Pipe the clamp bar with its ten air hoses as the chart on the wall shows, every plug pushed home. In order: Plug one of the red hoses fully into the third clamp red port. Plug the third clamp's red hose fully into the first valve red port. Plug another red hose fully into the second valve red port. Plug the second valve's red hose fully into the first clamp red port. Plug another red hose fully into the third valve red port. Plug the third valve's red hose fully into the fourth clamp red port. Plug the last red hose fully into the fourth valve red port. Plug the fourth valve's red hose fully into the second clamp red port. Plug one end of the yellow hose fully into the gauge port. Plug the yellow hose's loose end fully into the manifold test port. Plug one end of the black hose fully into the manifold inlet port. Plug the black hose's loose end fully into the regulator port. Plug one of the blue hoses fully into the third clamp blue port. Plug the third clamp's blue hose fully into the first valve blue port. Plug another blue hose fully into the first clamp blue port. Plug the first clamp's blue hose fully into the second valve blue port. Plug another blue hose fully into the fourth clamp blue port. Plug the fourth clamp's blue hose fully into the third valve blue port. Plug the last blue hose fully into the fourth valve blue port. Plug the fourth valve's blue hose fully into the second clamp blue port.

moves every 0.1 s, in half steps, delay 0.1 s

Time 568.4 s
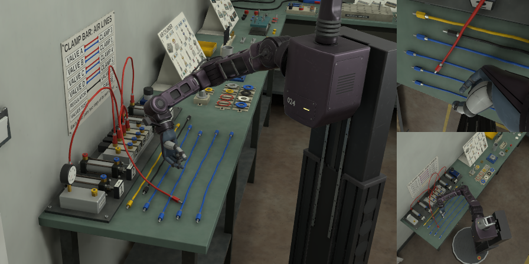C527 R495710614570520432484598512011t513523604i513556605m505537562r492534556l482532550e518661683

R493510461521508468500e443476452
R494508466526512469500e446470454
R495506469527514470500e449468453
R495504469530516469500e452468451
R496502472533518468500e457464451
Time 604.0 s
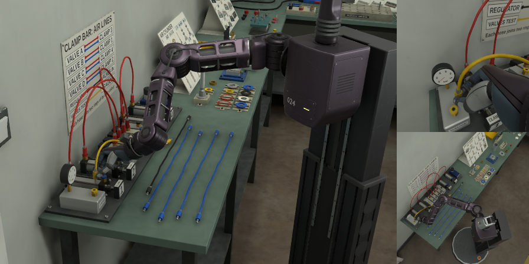C527 R434704581448575459441503580000t515531604i513552605m505537553r492533549l483532545e489634632

R500512481508500495500
R503508495
R502506501
R502508501
R503508499
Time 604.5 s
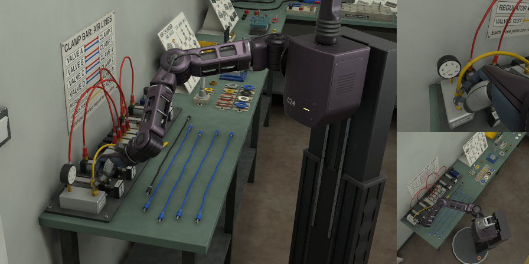C527 R434707579450577461441501580000t515531604i513552605m505537553r492533549l483532545e490636628

R503506499
hold
hold
hold
hold
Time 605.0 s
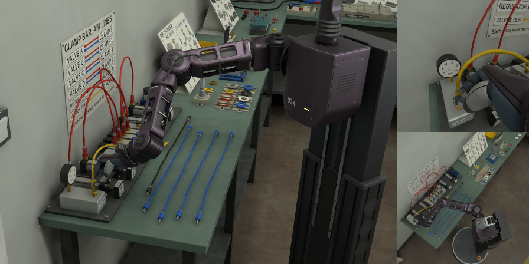C527 R434708579449577461441501580000t516531603i513552605m505537553r492533549l483532545e490636628

hold
R503506499502500501500
R504510498502500504500
R504512498503500507500
R504514498
R503516499
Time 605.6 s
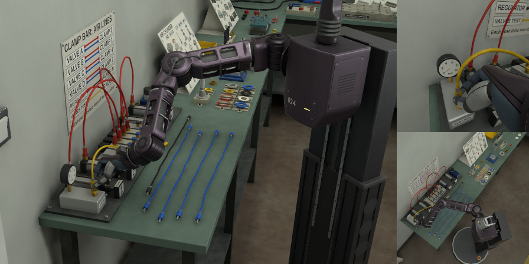C527 R434709579447576463441498580000t516532603i513552605m505537553r492533549l483532545e490638627

R501514498
hold
hold
hold
R501506498t498507497i501491497
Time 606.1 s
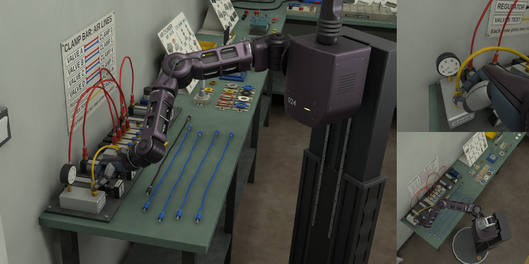C527 R434709579446576462441498580000t517532603i513552605m505537553r492533549l483532545e490638626

R501502498t499500500i500499500
R501502498t500498500i500502500
R501500498
R501492498504500493500
R498480499509502485500
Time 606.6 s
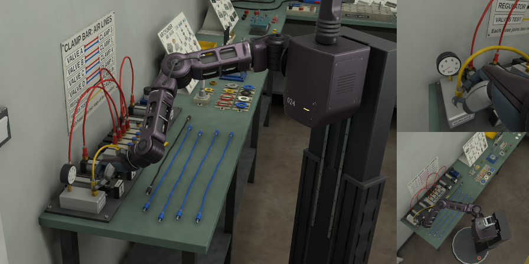C527 R434709579448577463441498580004t517530603i513554605m505537553r492533549l483532545e490637626

R496472500513502478500
R494472499513502478500
R497482501509502485500i500499500
hold
hold
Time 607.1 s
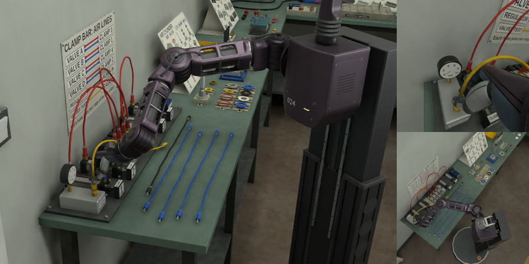C527 R433705579460587471442500581004t517529603i513554605m505537553r492533549l483532545e490633625

hold
hold
Ri500499500
hold
hold
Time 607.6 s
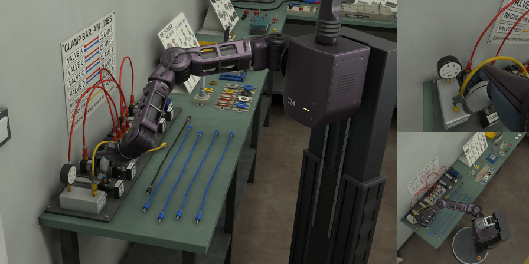C527 R433705579460587471442500581003t517529603i513553605m505537553r492533549l483532545e490633625

R503498499
hold
Rt500501500
hold
hold
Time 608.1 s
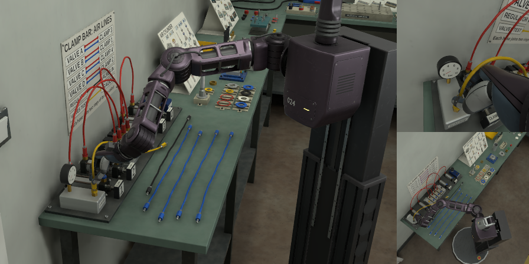C527 R433705579459587471442500581003t517529604i513553605m505537553r492533549l483532545e490633625

hold
hold
Rt499502499
hold
hold
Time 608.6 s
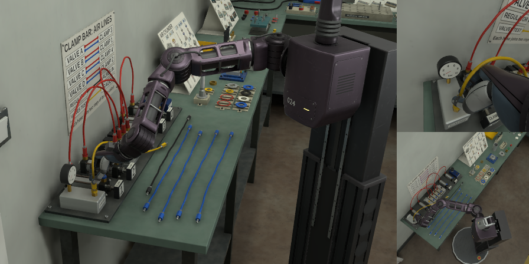C527 R433705579459587471442500581002t517530603i513553605m505537553r492533549l483532545e490633625

hold
R503492499t496495501i500496500m500500509r499500507l499500505
R503486499
Ri500496500
Rt499503500i501496499r500501501
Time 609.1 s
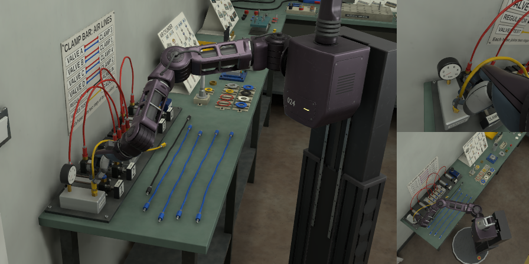C527 R433703579459587471442500581005t513526604i513549605m505536562r491533555l482532550e490632625

Rt501518495i503485494m500500499r500501498l501501499
Rt504531486i506473484m500500497r500500497l501500498
R503502499t504532483i506471481
R504506500t503525488i504476487m500500497r500500498l501500498
R504510500t502521490i504480489m500500497r500500498l501500498
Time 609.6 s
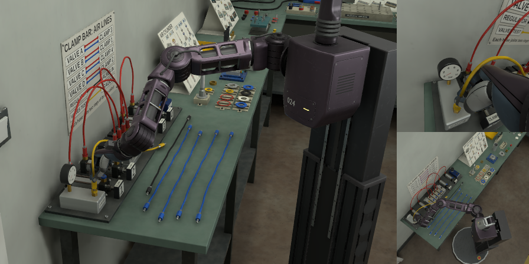C527 R433704579459587471442500581000t514533603i514545604m505537559r491534553l483533548e490632625

R504516500t502522489i504478488r500500498
R504522500t503525487i505475486m500500497r500500498l500500498
R504526500t503527486i505474484r500500498l500500498
R503532499t503529484i505472482m500500498r500500498
R503536499m500500498r500501498l500501498
